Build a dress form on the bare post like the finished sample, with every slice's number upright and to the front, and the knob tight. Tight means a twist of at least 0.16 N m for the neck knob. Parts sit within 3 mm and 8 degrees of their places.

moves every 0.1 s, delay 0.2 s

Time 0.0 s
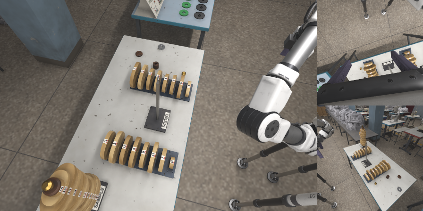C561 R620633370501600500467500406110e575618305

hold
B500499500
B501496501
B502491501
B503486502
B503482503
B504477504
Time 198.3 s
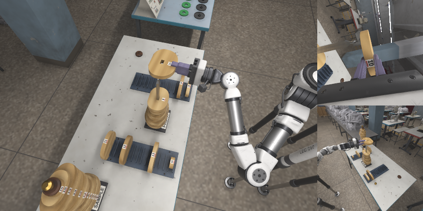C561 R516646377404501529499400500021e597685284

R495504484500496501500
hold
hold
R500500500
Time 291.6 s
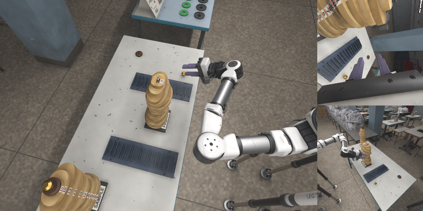C561 R535678401420548536457412520036e547652297

hold
hold
hold
B501499500
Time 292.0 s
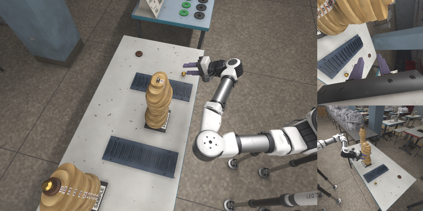C561 R536679403421550537455413521036e547652298

B501496500
B503491500
B504485500
B505480500
B506476500
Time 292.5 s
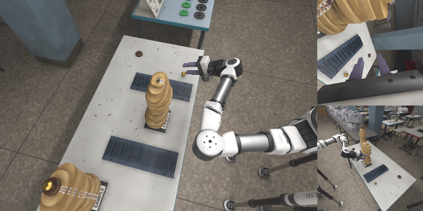C561 R536679404421550537455413521036e546652299

B508472500
B509467500
B510464500
B510461500
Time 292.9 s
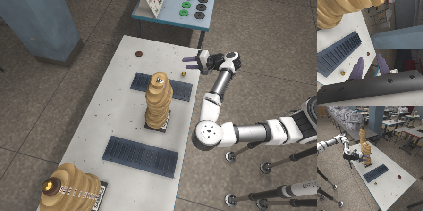C561 R536679412421550537455413521036e546652309

B511458500
B512456500
B512454500
R500501500 B513454500
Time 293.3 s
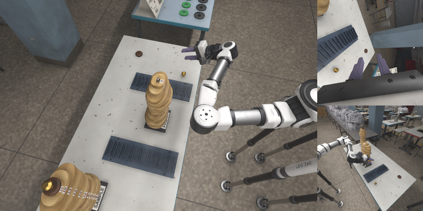C561 R535679430421550537455413521036e546652325

B513453500
B513454500
B512454500
B512455500
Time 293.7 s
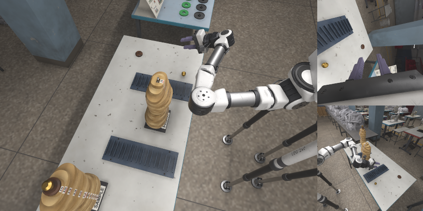C561 R535679449421550537455413521036e545652344

B511457500
B511460500
B510463500
B509466500
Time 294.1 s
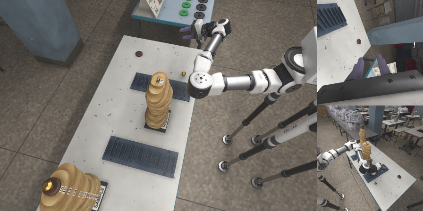C561 R534679468421550537455413521036e545652363

B508469500
B507474500
B506478500
B505483500
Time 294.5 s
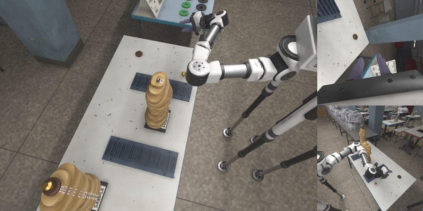C561 R534679483421550537455413521036e544652377

B503488500
B502494500
hold
hold
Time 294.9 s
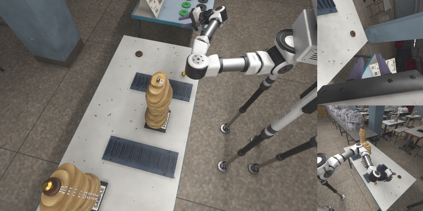C561 R533679490421550537455413521036e544652385

hold
hold
R498502501499501501534
R494505501497502502500
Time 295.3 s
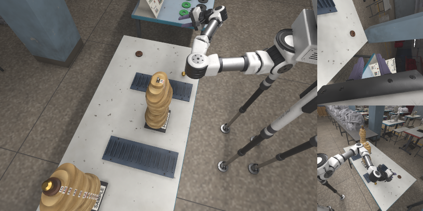C561 R533679490421550537455413521036e544652385

R489510501494504503500
R484513502492506504500
R480518504490509506500
R476521504488510507500
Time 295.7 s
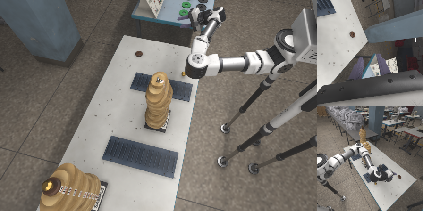C561 R531681491421549537458413526043e544652385

R475523504486511507500
R474522505486511507500
R473522506486511508500e500490500
R472523506486511508500e500489504
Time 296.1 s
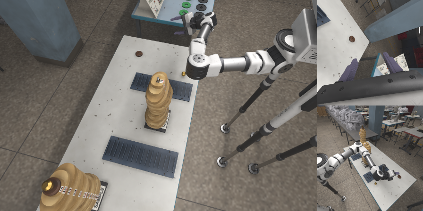C561 R522689492422549539470416545070e544649382

R472523507486511508500
R473523507486511507500
R474524506486511507500
R474524505486511508500
